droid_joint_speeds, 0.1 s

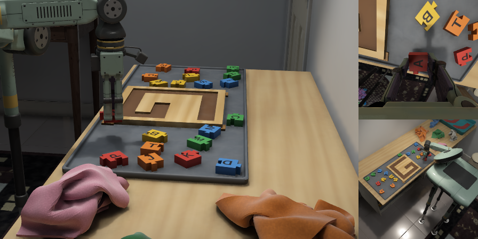R joints 102 105 -77 126 -71 91 10, 524 -219 85, 0 0 -100, 28 -96 0, 42. Torso joints 555. Base. Camera 826 -1457 517, -11 93 -34, 99 12 1

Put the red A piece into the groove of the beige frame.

[-0.45, 0.25, -0.18, -0.18, 0.10, -0.21, 1.31, 0.73, 0.000, 0.000, 0.000, 0.00]
